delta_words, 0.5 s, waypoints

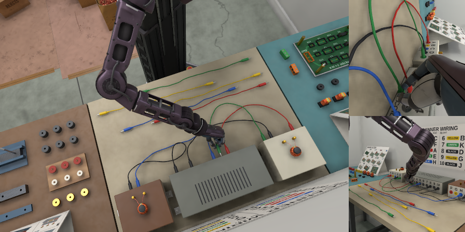R 120 923 228, 21 78 -58, 94 0 34, 1, tips 13 29 105, 13 49 106, 6 37 56, -9 35 50, -18 34 46. Base. Camera 965, -5 93 36, 100 5 0

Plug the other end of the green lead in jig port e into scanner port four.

R right 3 near 6 close 1t501506498i501493498m500500500r500500500l500500500 B500500500
